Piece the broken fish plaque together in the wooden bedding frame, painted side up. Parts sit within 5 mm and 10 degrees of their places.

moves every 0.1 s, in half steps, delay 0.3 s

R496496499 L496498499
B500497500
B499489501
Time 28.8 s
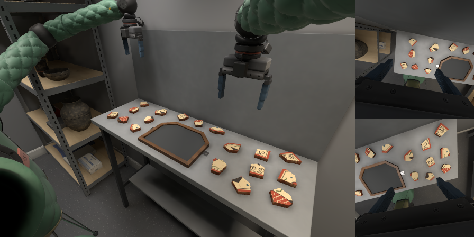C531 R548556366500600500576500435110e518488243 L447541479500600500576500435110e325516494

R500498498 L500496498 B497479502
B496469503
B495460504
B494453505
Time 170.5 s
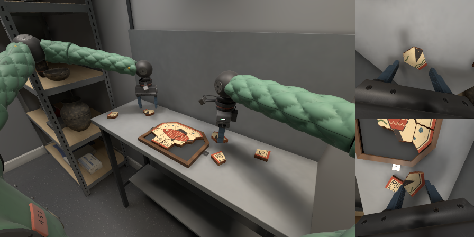C531 R543603385500600500528500596052e591542269 L459610466500600500400500505078e336525449

R453510502500572500500e492498537
R469510501500550502500e494504528
R484504500500530502500
R491500498
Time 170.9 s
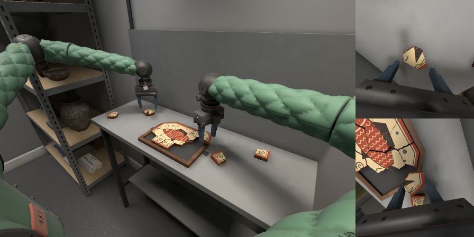C531 R529606387500600500588500548052e589539276 L459610466500600500400500505078e336525449

R498498498500504500500
R500498498
hold
hold
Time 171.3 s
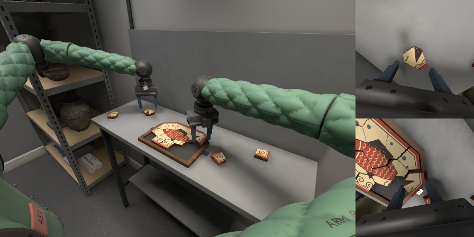C531 R524607387500600500597500524052e588538279 L459610466500600500400500505078e336525449

R501498496 L500500498
R501500494 L500504498
R499502496 L499508496500502500500
R500504498 L499512496
R500506498 L500514498
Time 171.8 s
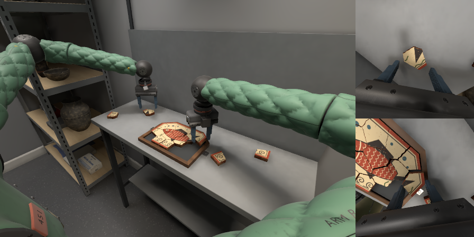C531 R524608387500600500597500523052e588539279 L459610467500600500400500505078e336525449

R500506498 L502512498
R498504498 L502508498
R498504500
R498504500 L500498498
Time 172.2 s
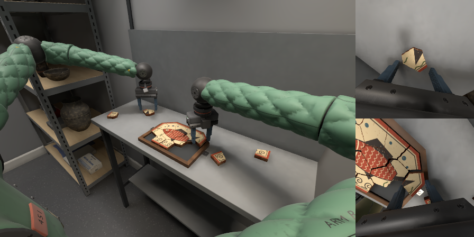C531 R524609387500600500597500523052e589539279 L459613466500600500400500506078e337527450

R500504498
R500502498
R500502498
hold
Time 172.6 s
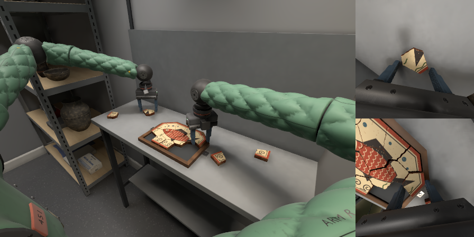C531 R524611388500600500597500523052e588540280 L459615466500600500400500505078e337527450

R498502498
R498502498
R500502498
R502502498
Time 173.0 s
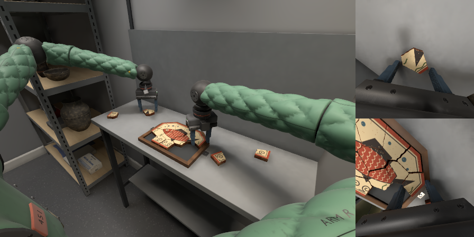C531 R524612388500600500597500523052e589541280 L459615466500600500400500505078e337527450

R503502495
hold
hold
R502500498
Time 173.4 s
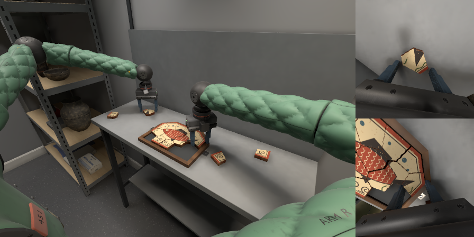C531 R523613388500600500597500523052e589541281 L459615467500600500400500505078e337527450

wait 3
L502498498
hold
hold
L501496496
hold
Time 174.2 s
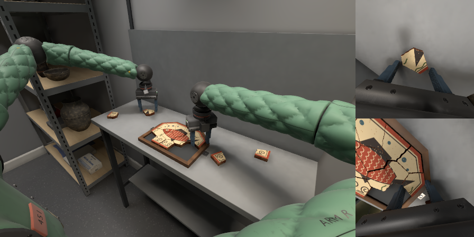C531 R523613388500600500597500524052e589541280 L459615467500600500400500505078e337527450

hold
R502502498500502500510 L500496498500500500460
R502502498500502500506 L500496498500500500460
L500496498500500500460
L502496498500500500460
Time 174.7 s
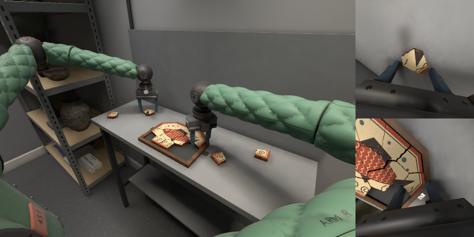C531 R523613388500600500597500524052e589541280 L459615466500600500400500505078e337527450

L502496498502500500490
L500496498502500500490
R500496498 L500492498500500500490
R500490498 L500482498
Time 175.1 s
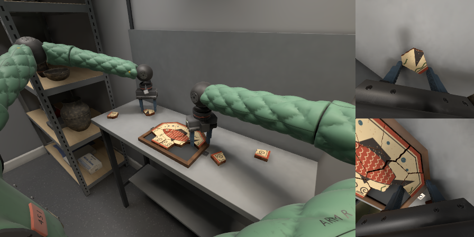C531 R524613388500600500597500523058e589542280 L459615466500600499400500505063e337527450

R501478496 L501466496
R501466496e497488503 L501450494500502500500
R508466488502512500500e498484492 L508448482500514500500
R520472477500534500500 L521458463500534500500
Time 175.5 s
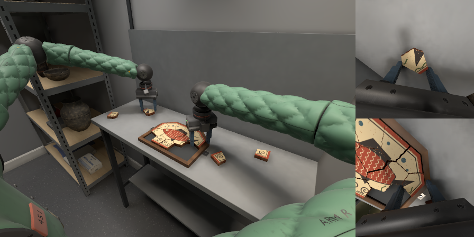C531 R524613388500600500597500523058e589541281 L459614467500600500400500505063e337527450

R537482463500558500525 L537474437500560502500e546488506
R551492450500580500500 L555488412500586500500e563492509
R561496442500594500500 L564494398500600500500e572498511
R564498437500600500500 L566496391500608500500e578502512
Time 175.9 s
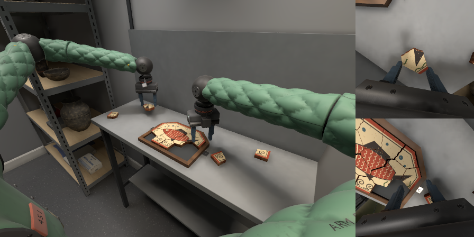C531 R525607386500600500599500516058e589538276 L461605464501600500401501513063e337524449

R560498438500600500500 L564496392500608500500e585508512
R560498438500602500500 L564498390498608500500e590506509
R562498439500602500500 L564498392498608498500e593508506
R562502437500602500500 L564498392500608498500e595510504
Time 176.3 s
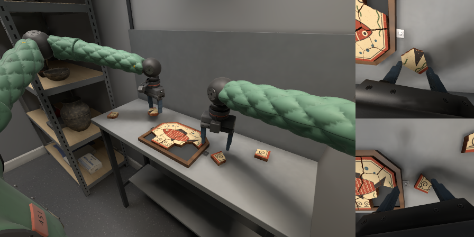C531 R536606376500600500590500456083e591537260 L472603445500600500429500571063e350521450

R559504440500598500500 L564498390500608498500e602514500
R554506445500592500500 L564498390500610500500e606516497
R544506456500576500500 L562498392498610500500e609518493
R530504469500554500500 L562504392498610500500e612524490
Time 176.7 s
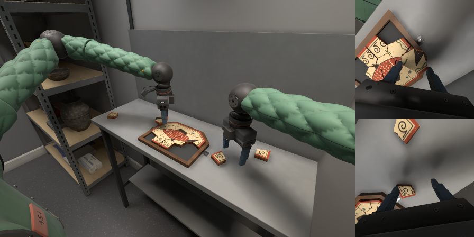C531 R551606361500600500526500403083e592539241 L488603419500600500513500599063e368521451

R515502482500530500500 L559508397500604498500e610528486
R505498493498514498500 L557514404500598498500e605530483
R500496498 L546512420500580500500e590528482
L531508444500556500500e564524486
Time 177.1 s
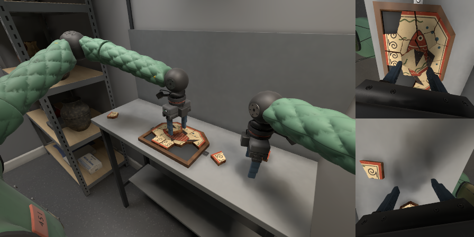C531 R561608351499600501470501405083e591542228 L502604395500600500581500558063e390524449

L517502468498534498500e539518491
L505500485498516498500e520514498
Le510510500
hold
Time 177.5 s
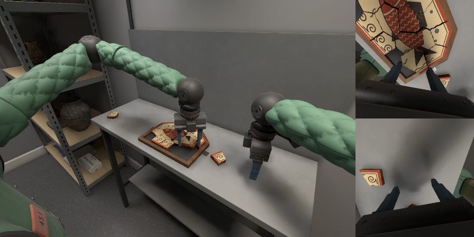C531 R562608350500600500464500407083e591542228 L513607378500600501600500503063e408527445

hold
hold
hold
hold
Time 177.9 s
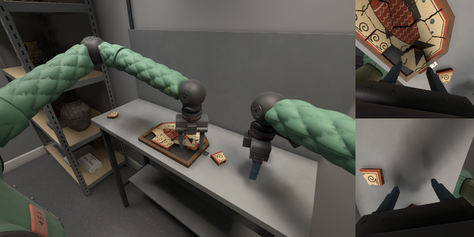C531 R562608350500600500464500407083e591541228 L513607376500600499600500495063e410528445

R494496501 L494496501
hold
hold
hold
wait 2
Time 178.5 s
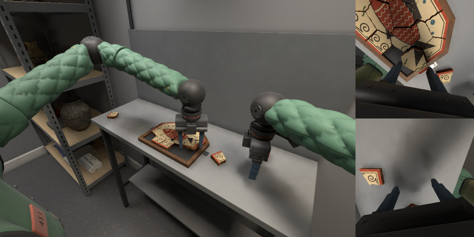C531 R562608350500600500464500407083e591541228 L513607377500600499600500496063e409528445

hold
L498498500502498500500
L498500500
L498502498
L498504498
L498506500
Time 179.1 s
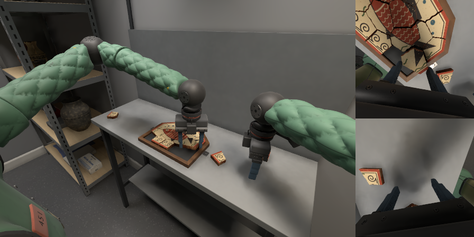C531 R562608350500600500464500407083e591541228 L513607377500600500600500496063e409528445

L498506500
L497506503
L495504503
L495506503
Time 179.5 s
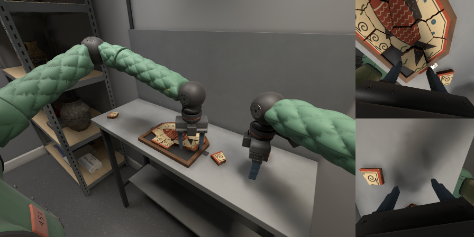C531 R562608350500600500464500407083e591541228 L513609377500600500600500497063e410529445

L496508501
L498508500
L500506500
L500504502
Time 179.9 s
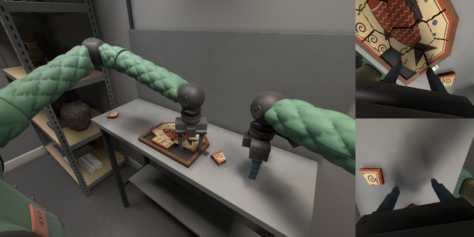C531 R562608350500600500464500407083e591541228 L513611377500600500600500497063e410530446

L498502502
L498500500
hold
hold
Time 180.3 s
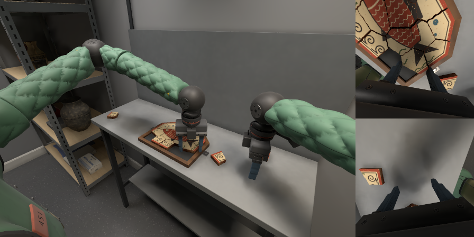C531 R562608350500600500464500407083e591541228 L513612378500600500600500497063e410531446

L498498500498500500510
L498498500498500500506
hold
hold
L498494498
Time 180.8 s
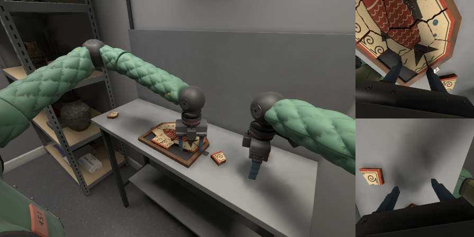C531 R562608350500600500464500407083e591541228 L513613378500600500600500497063e410531446

R498494498 L498488498
R498490498 L496478499
R498486500 L494468501500498500500
R493486504 L484466510500492500500
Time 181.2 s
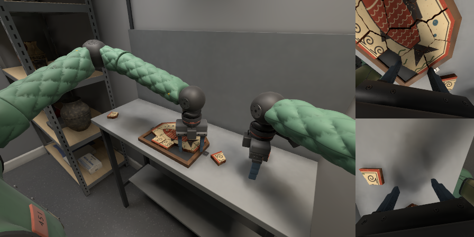C531 R562608350500600500464500407083e591541228 L513613378500600500600500497069e410531446

R484488510 L466472524502484500500
R464494524 L440482542500470500505e436490516
R438502544 L417492559500458500500e409492522
R421508560 L402496568500450500500e387502527
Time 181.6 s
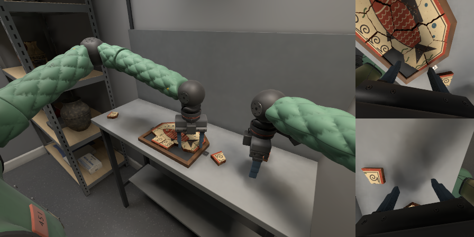C531 R562607350500600500464500407083e591541228 L513608378500600500600500498069e407529446

R414512566 L395496574500446500500e378504523
R425512557 L393498574500446500500e377510517
R445510539 L395498572500448500500e375512511
R470504521 L396496570500448500500e376516505
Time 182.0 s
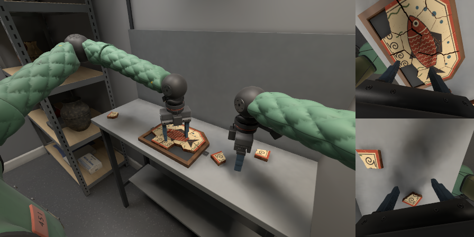C531 R551607359500600500464500407083e592538241 L496605390500600500596500528074e387526450

R486500509 L395496572500446502500e373518499
L397498574500446502500e376522492
L399500573500448502500e381526487
L395498574500448500500e377530480
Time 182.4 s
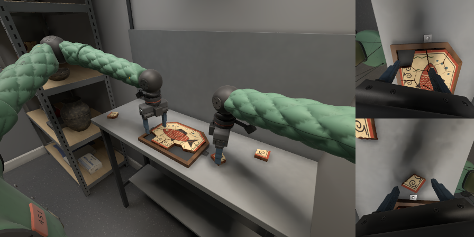C531 R539610368500600499464500407083e591535255 L474606406501600500578500563074e359528453

L395496574500448500500e382532475
L399498571500448502500e394534472
L397498574500446502500e392538466
L399500571500446502500e398540463
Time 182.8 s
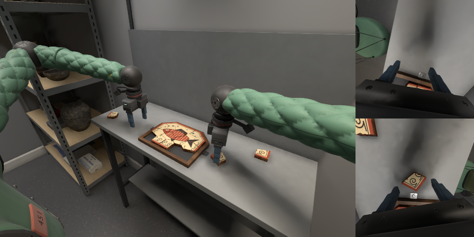C531 R538610369500600500464500407083e591536256 L452606423501600500547500588074e329532449

L397506572500446502500e403542460
L404508568502450502500e420544462
L412512564502454502500e431540464
L426514553500462502500e448532470
